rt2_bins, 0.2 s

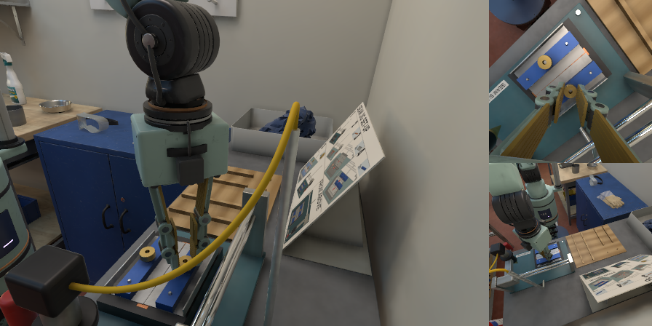R 714 -38 80, -1 0 -100, 75 66 -1, 25. Camera 899 -373 439, -23 87 -44, 96 28 5

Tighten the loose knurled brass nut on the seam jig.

0 128 128 128 128 127 66 255
